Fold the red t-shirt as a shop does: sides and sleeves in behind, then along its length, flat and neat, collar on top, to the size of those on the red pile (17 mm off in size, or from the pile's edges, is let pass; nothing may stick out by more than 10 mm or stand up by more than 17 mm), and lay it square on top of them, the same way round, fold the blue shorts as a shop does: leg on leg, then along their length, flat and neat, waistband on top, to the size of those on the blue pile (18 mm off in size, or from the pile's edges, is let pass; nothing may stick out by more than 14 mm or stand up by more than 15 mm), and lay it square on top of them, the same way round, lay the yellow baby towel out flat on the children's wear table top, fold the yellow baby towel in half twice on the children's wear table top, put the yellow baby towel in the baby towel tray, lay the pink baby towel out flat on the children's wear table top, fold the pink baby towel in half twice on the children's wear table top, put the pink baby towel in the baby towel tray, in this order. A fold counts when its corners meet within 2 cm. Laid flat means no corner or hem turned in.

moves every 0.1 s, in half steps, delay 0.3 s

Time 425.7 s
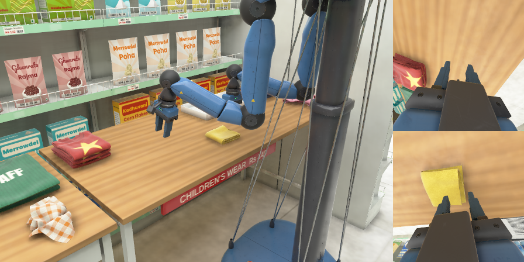C523 R538641614495600495574507567046e617600601 L462627547482597519567526431040e545600522

R509504486504500493500
R509506486506502494493
R510506482507502492500
R512508483507502492496
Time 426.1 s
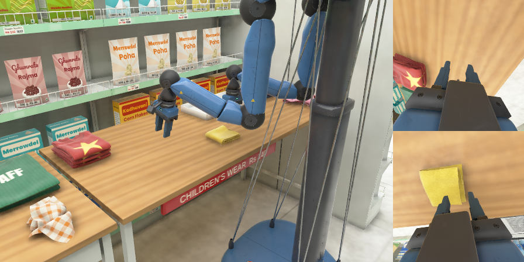C523 R539642612498600498574503567046e617600601 L462627547482597519567526431040e545600522

R510510484510502491500
R510512484510502491496
R507512485508502490500
R508514488508502488500
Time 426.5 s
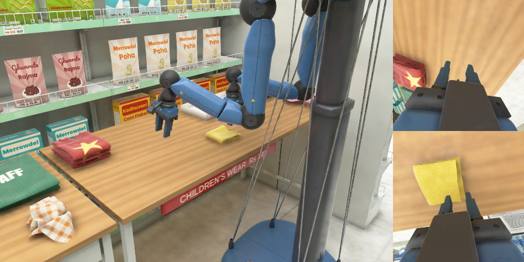C523 R541644609505600504575494565035e617600601 L462627547482597519567526431040e545600522

R505514491508502490500
R503516492507500492500
R504516495506500494500
R504516495504500495500
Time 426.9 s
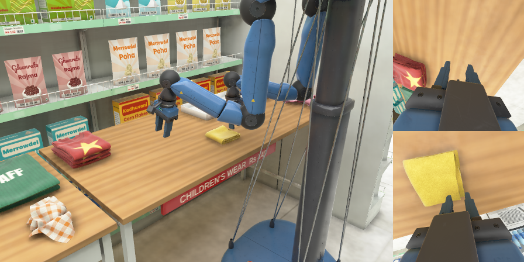C523 R543647606512599510575485564031e614600601 L462627547482597519567526431040e545600522

R503518497504500495500
R501518496504500495497
R501516498504500495507
R501514498503500497500
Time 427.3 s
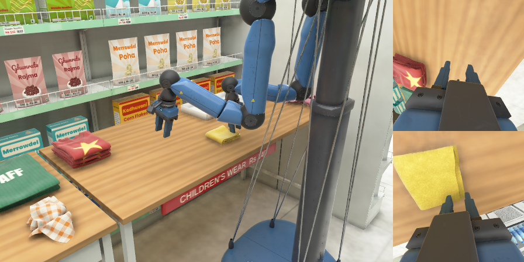C523 R543651605517597514574477563031e612600601 L462627547482597519567526431040e545600522

R501514498503500497500
R500512500503500497494
R499508497
R499508497501500496491
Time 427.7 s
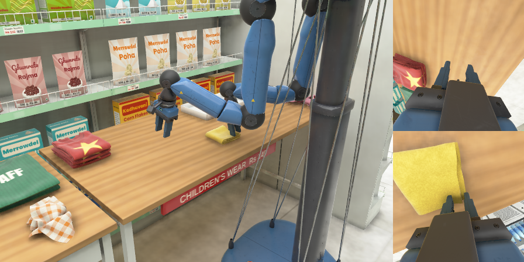C523 R543654604521596517574473562028e611600600 L462627547482597519567526431040e545600522

R497506497504500495500
R499506497504500495494
R499506497
R499504497501500496497
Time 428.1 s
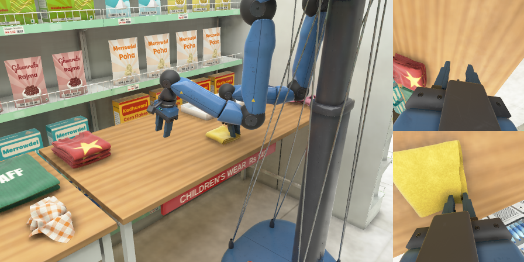C523 R543655604522596518573471562018e609600600 L462627547482596519567526431040e545600522

R499504497504500495500
R499504497503500497497
hold
R498504499
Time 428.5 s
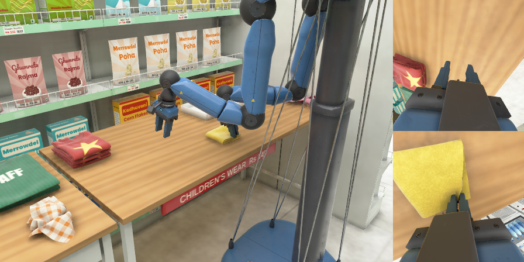C523 R542655603525595521572468561009e606599600 L462627547482597519567526431040e545600522

R496502499
R497502497
hold
hold
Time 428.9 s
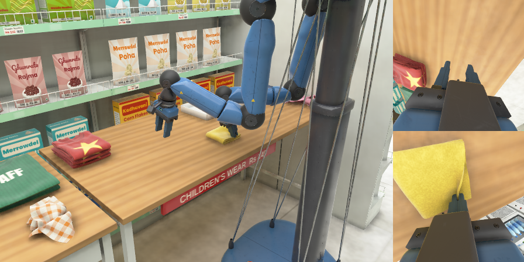C523 R542656603526594522572466560004e605599599 L462627547482597519567526431040e545600522

R500502500
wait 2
R500498500497500503500
R500494500494500506500
R502490501490500509500
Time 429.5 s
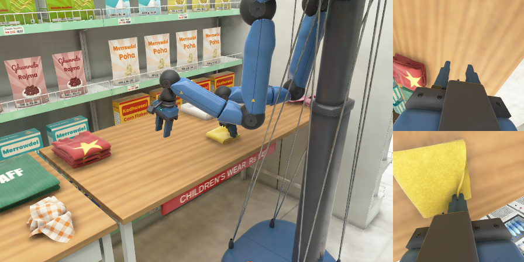C523 R541655603526594522572466560004e605599599 L462627547482596519567526431040e545600522

R504488501490500511500
R503490503490500511500
R503490503489498513500
R506492506488500517500
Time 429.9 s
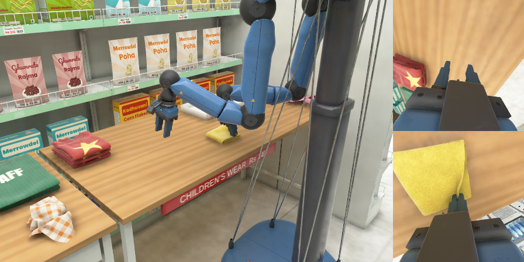C523 R541653603520597516574475562004e609600600 L462627547482597519567526431040e545600522

R506494506485500518500
R506496508483500520500
R508496509483500520500
R508498507483500520500
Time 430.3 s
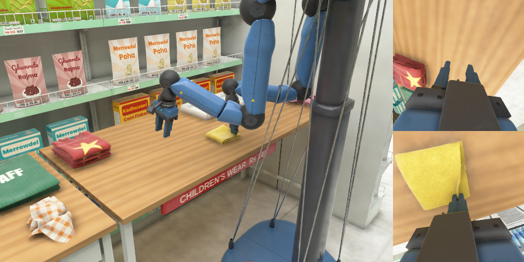C523 R542652604509599508576488564004e618600601 L462627547482597519567526431040e545600522

R508500507485500520500
R508502507485500518500
R507504504486500516500
R504506506489500515500
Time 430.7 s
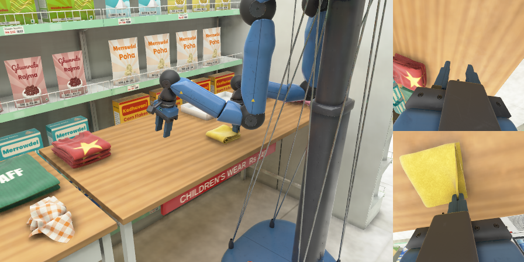C523 R544651605494600494576508564004e628600600 L462627547482597519567526431040e545600522

R504506506489500513500
R505506504490500511500
R505504504492500510500
hold
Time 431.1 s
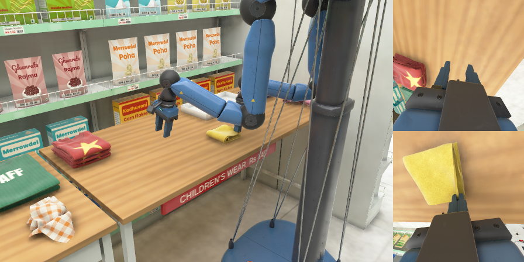C523 R545652607481597483574525563004e634599597 L462627547482597519567526431040e545600522

R500500500499502502500
hold
R500500500500500500500
R500500500500498500509
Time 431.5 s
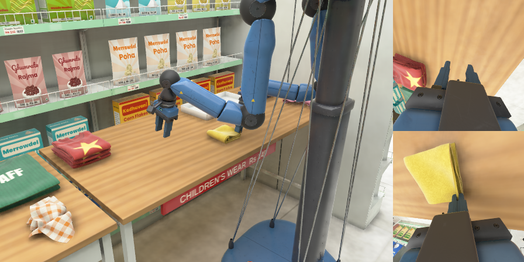C523 R546653607476595480573531561004e636598596 L462627547482597519567526431040e545600522

R500502500
R500502500500500500521
R500498500
R500494500500500500512
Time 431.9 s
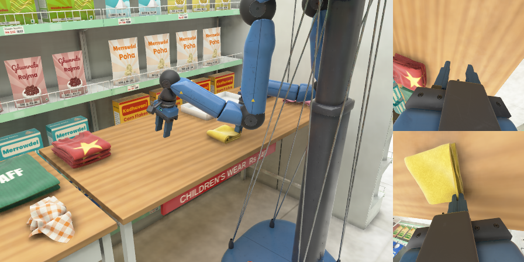C523 R546653607476595480572531562004e636598596 L462627547482597519567526431040e545600522

R501490503501500498500
R503486505501500496500
R503486505503500497500
R501488504503500497505
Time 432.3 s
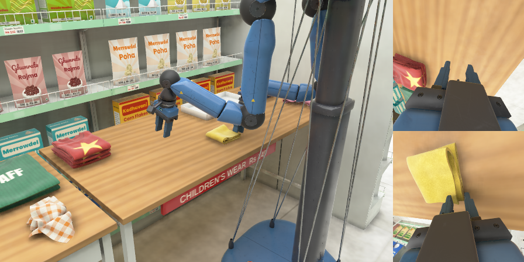C523 R546652607476595480573531562030e636599596 L462627547482597519567526431040e545600522

R499488504504500495500
R499486504506500494500
R496486505506500494500
R495484509504500493506
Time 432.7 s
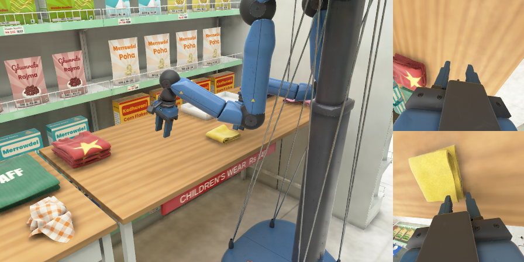C523 R546650608479596482573528562035e635599597 L462627547482597519567526431040e545600522

R495484509505500491500
R496484507507500492505
R493486508506500496500
R491488508503500497500
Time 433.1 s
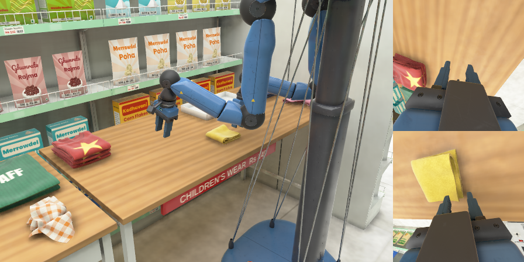C523 R545646610484598486575521563041e631600598 L462627547482597519567526431040e545600522

R493488508503500497500
R493490508503500497500
hold
hold
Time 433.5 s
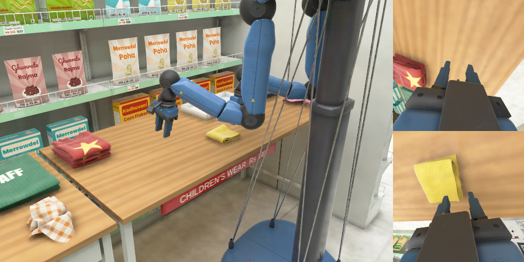C523 R544643612488599490575516564046e627600599 L462627547482597519567526431040e545600522

hold
R496504499
R494508498
R492510499
